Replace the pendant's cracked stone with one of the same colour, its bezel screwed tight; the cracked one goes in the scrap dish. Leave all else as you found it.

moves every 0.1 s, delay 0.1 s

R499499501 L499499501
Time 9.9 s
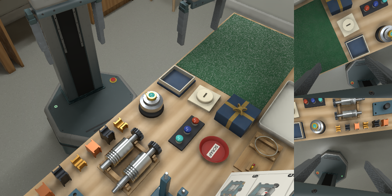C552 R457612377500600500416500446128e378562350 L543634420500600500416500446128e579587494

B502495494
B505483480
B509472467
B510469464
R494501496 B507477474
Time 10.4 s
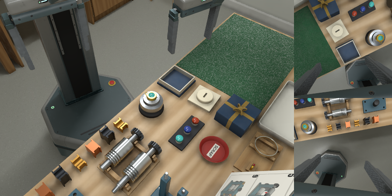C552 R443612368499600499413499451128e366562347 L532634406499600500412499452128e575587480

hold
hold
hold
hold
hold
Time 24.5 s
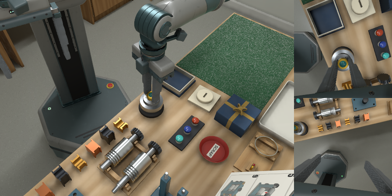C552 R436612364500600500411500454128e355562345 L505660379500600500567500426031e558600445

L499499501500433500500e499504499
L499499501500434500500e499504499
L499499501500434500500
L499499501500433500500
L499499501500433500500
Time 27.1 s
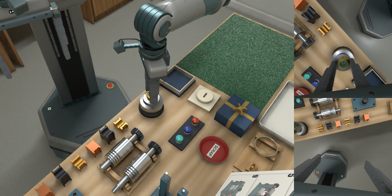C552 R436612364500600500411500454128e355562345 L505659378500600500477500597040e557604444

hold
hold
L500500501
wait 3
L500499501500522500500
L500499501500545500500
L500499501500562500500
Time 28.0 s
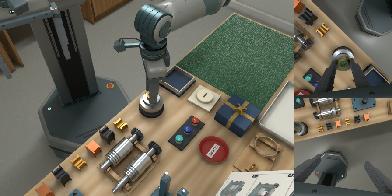C552 R436612364500600500411500454128e355562345 L505660378500600500490500600040e557604445

L499499501500566500500
L499498501500567500500
L499498501500567500500
L499499501500566501500
L499499501500566501500
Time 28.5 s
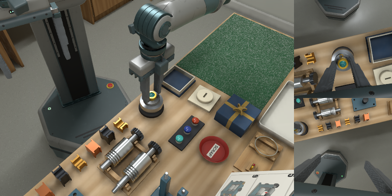C552 R436612364500600500411500454128e355562345 L504659379500600500572500569040e557603444

L499499501500566501500
L499499501499567500500
L500500501499567500500
L500500501499567500500e501494500
L500499501500567500500
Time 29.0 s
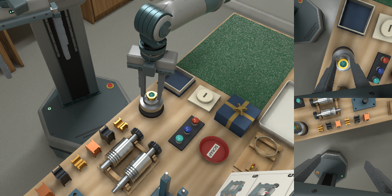C552 R436612364500600500411500454128e355562345 L505660379500600500594500465040e557602445

L500499501500567500500
L500499501500566500500
L499499501500566500500
L499498501500567500500
L499498501500567500500
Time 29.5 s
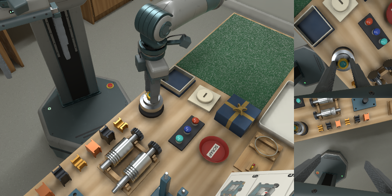C552 R436612364500600500411500454128e355562345 L505660379500600500529500404040e558599445

L499499501500567500500
L500500501500566500500
L500500501500567500500
L500499501500567500500
L499499501500567500500e499495498
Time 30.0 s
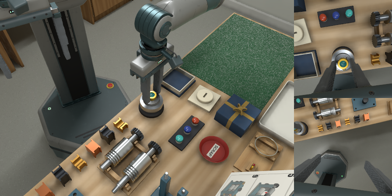C552 R436612364500600500411500454128e355562345 L505660379500600500425500433040e558599445

L499499501500563500500
L499499501500544500500
hold
L500499501
L500499501500501500460
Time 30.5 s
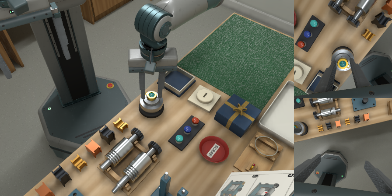C552 R436612364500600500411500454128e355562345 L505660378500600500400500496040e558597445

hold
hold
hold
L499499501500496500500
L499499501500477500500
L499499501500455500500
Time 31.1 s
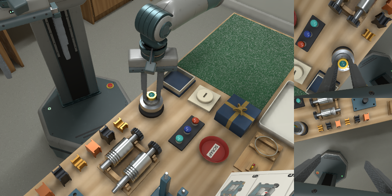C552 R436612364500600500411500454128e355562345 L505660378500600501400500496031e558597445

L500499501500440500500
L500499500500435500500
L500499500500434500500
L500499500500433499500
L500499501500433499500e499502499
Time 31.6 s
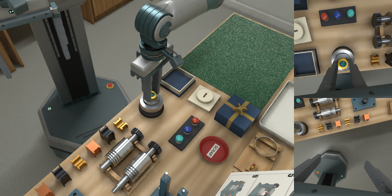C552 R436612364500600500411500454128e355562345 L505660379499600500444500417031e558599445

L500499501500433500500e499501499
L500499501500433500500e500501500
L500499501500433500500
L500499502500433500500
L500499502500434500500
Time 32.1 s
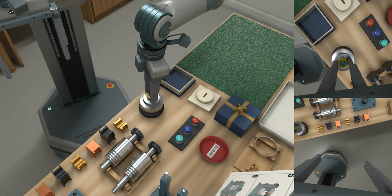C552 R436612364500600500411500454128e355562345 L505660379499600500532500405031e558599445

L500499502500434500500
L500499502501433500500
L500499502501433500500
L500499502501433500500
L500499502500434500500
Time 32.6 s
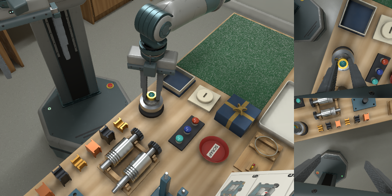C552 R436612364500600500411500454128e355562345 L505660379500600500599500488031e558601445

L499499502500433500500e499502499
L499499502500433500500
L499499502500433500500
L499499502500434500500
L499499502500434500500
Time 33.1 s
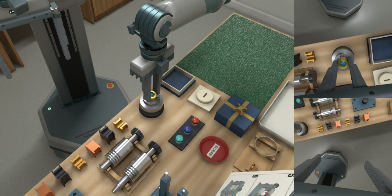C552 R436612364500600500411500454128e355561345 L505660378500600499561500579031e557603445

L499499502500433500500
L499499502500437500500
L499499502500456500500
L499499501500478500500
hold
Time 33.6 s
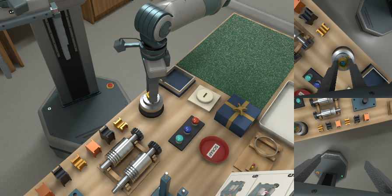C552 R436612364500600500411500454128e355562345 L505660378500600500479500598031e557605445

hold
hold
L499499501500500501514
L499499501500500501509
hold
hold
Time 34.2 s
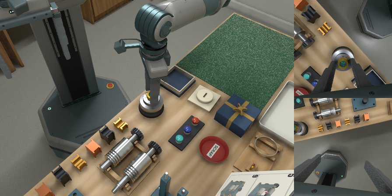C552 R436612364500600500411500454128e355562345 L505660378500600500476500597043e557605445

hold
hold
L499500501500523499500
L499500501500545499500e500494498
L499499501500562500500
L500498501500566500500
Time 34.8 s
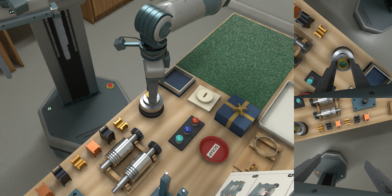C552 R436612364500600500411500454128e355562345 L504660378500600500499500600040e557605444

L500498502500567500500
L500499502499567500500
L500499502500566501500
L500499501500566501500
L499499501500566500500
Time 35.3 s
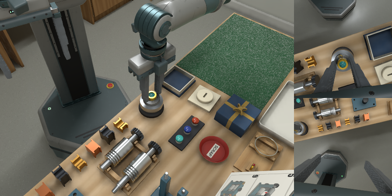C552 R436612364500600500411500454128e355562345 L504660379500600500579500561040e557602445

L499499501499567500500
L499499501499567500500
L500499501500567500500
L500499500500567500500e500494499
L500499500500567500500
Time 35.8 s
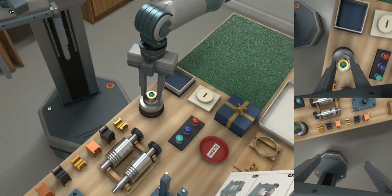C552 R436612364500600500411500454128e355562345 L505660379500600500589500455040e558601445

L500498500500566500500
L499499501500566500500
L499499501500567500500
L499499501500567500500
L500499501500567500500
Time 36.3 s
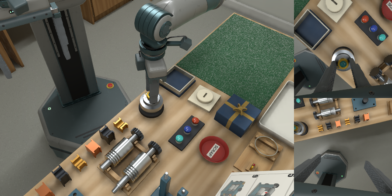C552 R436612364500600500411500454128e355562345 L505660379500600500508500400040e558599445

L500499501500566500500
L500499501500566500500
L499499500500563500500
L499499500500544500500
L499499501500523500500
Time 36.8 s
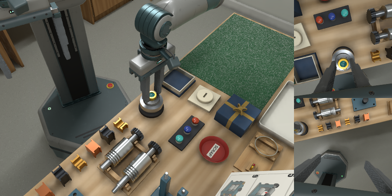C552 R436612364500600500411500454128e355562345 L506659379500600500420500440040e558598445

hold
L500499501500501500460
hold
hold
hold
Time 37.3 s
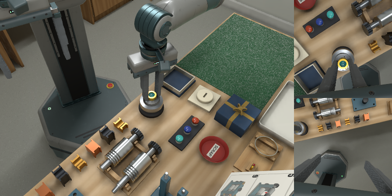C552 R436612364500600500411500454128e355562345 L505659378500600501409500457031e558598445

L500499501500496500500
L500499501500477500500
L500499501500455500500e500499500
L500499501500440500500
L500499501500435500500
L500498501500434500500
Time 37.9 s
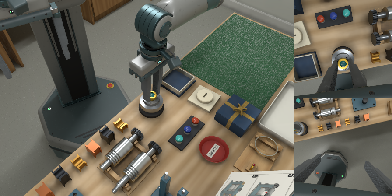C552 R436612364500600500411500454128e355561345 L505659379500600501436500423031e558598445

L500498501500433500500
L500498501500433499500
L500498501500433499500
L501498501500433499500
L500498502500433500500
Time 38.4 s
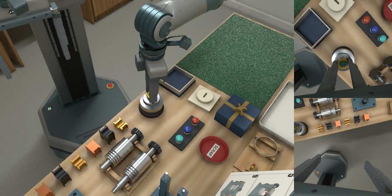C552 R436612364500600500411500454128e355561345 L505659379500600500532501405031e558600445

L500498502500434500500e500501500
L500498501500434500500
L500497502500433500500
L500497502500433500500
L500497502500433500500
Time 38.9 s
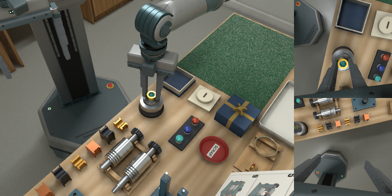C552 R436612364500600500411500454128e355561345 L505659379499600500598501478031e558601445

L500497502501433500500
L500497501501433500500
L500496501500434500500e499501498
L500496501500434500500e499500498
L500496501500433500500
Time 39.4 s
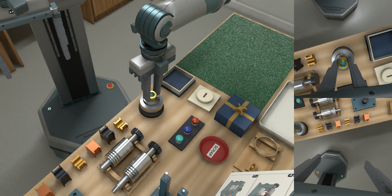C552 R436612364500600500411500454128e355561345 L504659378499600500569500572031e557603445

L499496501500433500500
L499496501500437499500
L499498502501456499500
L500500501501478500500
L500499501
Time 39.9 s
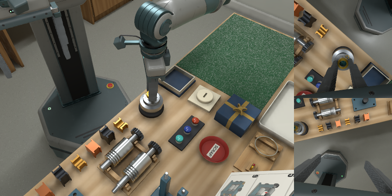C552 R436612364500600500411500454128e355562345 L505658378500600500482500598031e557604445

hold
hold
hold
hold
L499494501
L500489501
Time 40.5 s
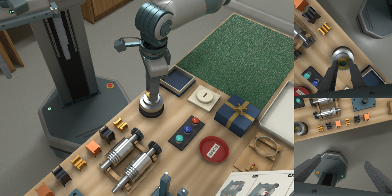C552 R436612364500600500411500454128e355562345 L505658378500600500476500597031e557604445

L499489501
L499493501
hold
hold
L500499501
L501499501
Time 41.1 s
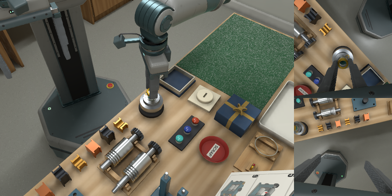C552 R436612364500600500411500454128e355562345 L505655378500600500477500597031e557602444

L508499501
L518499500
L533498499
L544500498
L548510498
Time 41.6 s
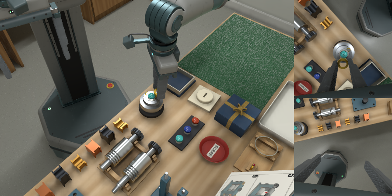C552 R436612364500600500411500454128e355562345 L512655378500600500477500597031e559602447

L544523498
L529535500
L514539501
L503535501
L500527500
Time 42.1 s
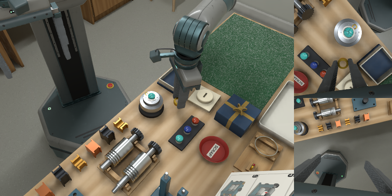C552 R436612364500600500411500454128e355562345 L527668377499600501477499597031e562606454

L499519500
L500514500
L499508501
hold
hold
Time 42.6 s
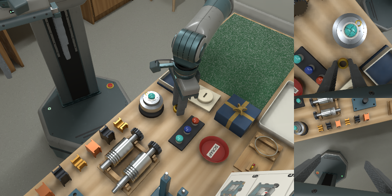C552 R436612364500600500411500454128e355562345 L527675377500600500476500597031e562611455

L499500501500500500514
L499500501500500500511
hold
hold
L500497501
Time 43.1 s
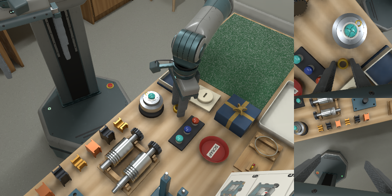C552 R436612364500600500411500454128e355562345 L527676377500600500477500597042e562611455

L500489501
L499477501
L498460501e502478495
L494450501500500500494
L480453502500502500500
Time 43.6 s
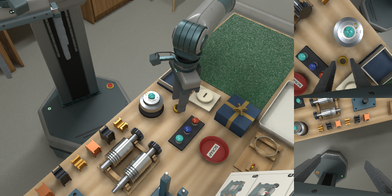C552 R436612364500600500411500454128e355562345 L527667377500600500477500597041e562608455

L462464503500504500500
L452480503500506500500
L452492503500506500500
L461499503501505500500
L471500502
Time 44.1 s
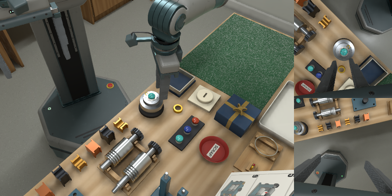C552 R436612364500600500411500454128e355562345 L510655378500600499483501599036e560601448

L484500502
L493499501500501500500
hold
L499499501
hold
L499500501500500500496
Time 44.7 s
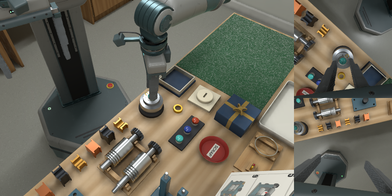C552 R436612364500600500411500454128e355562345 L505655378500600500485500599036e557602444

L499504501
L500508502
L500510502
L500509501
L500506501
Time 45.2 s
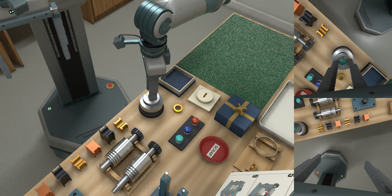C552 R436612364500600500411500454128e355562345 L505657378500600500485500599032e557603444

hold
hold
L499499501500500500468
hold
hold
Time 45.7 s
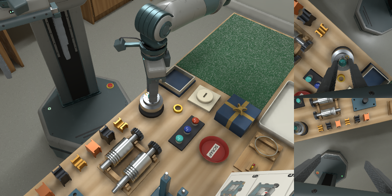C552 R436612364500600500411500454128e355562345 L505660378500600500485500599028e557604445

hold
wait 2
L499494501
L499490500
L499488500
L499489500
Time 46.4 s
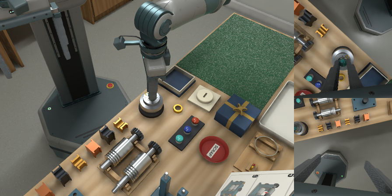C552 R436612364500600500411500454128e355562345 L505658378500600500485500599021e557603444

hold
hold
hold
L508499494
L517500486
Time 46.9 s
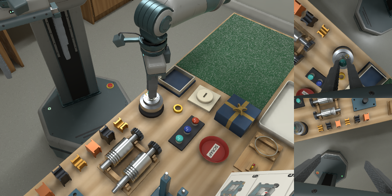C552 R436612364500600500411500454128e355562345 L505656378500600500485500599021e557602444

L529501475
L538503467499500500500
L545504462
L549506460
L551506459
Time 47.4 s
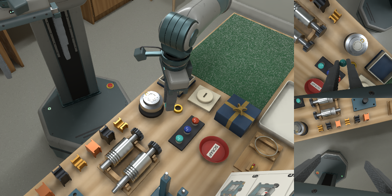C552 R436612364500600500411500454128e355562345 L519657365499600501485499599021e556602442

L552507460
L549510461
L547515462
L541520466
L535522471
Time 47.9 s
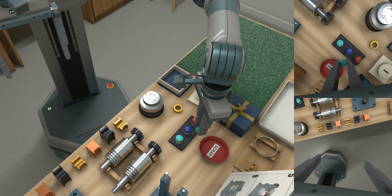C552 R436612364500600500411500454128e355562345 L541662347499600501485499599021e549600433

L526519479
L517515486
L509508493
hold
hold
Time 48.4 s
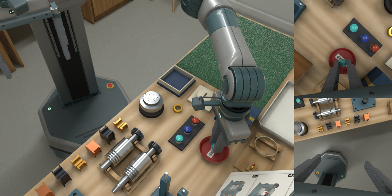C552 R436612364500600500411500454128e355562345 L550669339500600500485500599021e540602424

hold
L498504502
L498509502
L498512502
L498510501
L498506501
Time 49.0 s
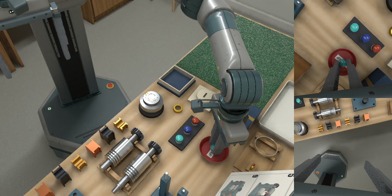C552 R436612364500600500411500454128e355562345 L550672339500600500485500599021e540603424

hold
hold
L500499502
hold
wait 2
L499499502500500500514
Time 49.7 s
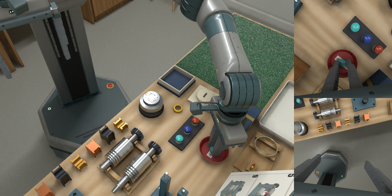C552 R436612364500600500411500454128e355562345 L550674339500600500485500599021e540604424

L499499502500500500509
hold
hold
L499494501
L499485501
